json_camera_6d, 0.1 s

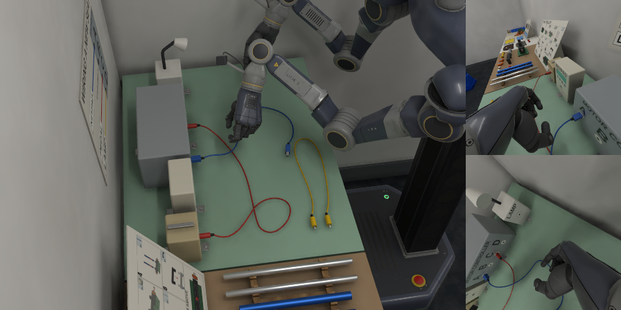R 52 -272 1737, -22 95 -24, -42 13 90, 15, tips 15 26 124, 15 68 125, 6 43 74, -10 40 66, -21 39 59. L -11 -57 1556, -42 63 66, -13 -76 64, 15, tips 17 -26 106, 17 -68 108, 7 -44 74, -10 -40 66, -21 -39 59. Base. Camera 1306, -2 -64 -77
{"right": {"position": [0.052, -0.272, 1.737], "rotation": [-0.881, -0.294, -0.371, -0.422, 0.132, 0.897], "gripper": 0.015, "thumb": [0.015, 0.026, 0.124], "index": [0.015, 0.068, 0.125], "middle": [0.006, 0.043, 0.074], "ring": [-0.010, 0.040, 0.066], "little": [-0.021, 0.039, 0.059]}, "left": {"position": [-0.011, -0.057, 1.556], "rotation": [-0.900, -0.184, -0.395, -0.126, -0.757, 0.641], "gripper": 0.015, "thumb": [0.017, -0.026, 0.106], "index": [0.017, -0.068, 0.108], "middle": [0.007, -0.044, 0.074], "ring": [-0.010, -0.040, 0.066], "little": [-0.021, -0.039, 0.059]}, "base": [0.000, 0.000, 0.000]}

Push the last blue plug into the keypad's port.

{"right": {"position": [0.052, -0.272, 1.738], "rotation": [-0.881, -0.294, -0.371, -0.422, 0.131, 0.897], "gripper": 0.015, "thumb": [0.015, 0.026, 0.124], "index": [0.015, 0.068, 0.125], "middle": [0.006, 0.043, 0.074], "ring": [-0.010, 0.041, 0.066], "little": [-0.021, 0.039, 0.059]}, "left": {"position": [-0.012, -0.057, 1.557], "rotation": [-0.899, -0.185, -0.396, -0.126, -0.758, 0.640], "gripper": 0.015, "thumb": [0.017, -0.026, 0.106], "index": [0.017, -0.068, 0.108], "middle": [0.007, -0.044, 0.074], "ring": [-0.010, -0.040, 0.065], "little": [-0.021, -0.040, 0.060]}, "base": [-0.004, 0.017, 0.000]}
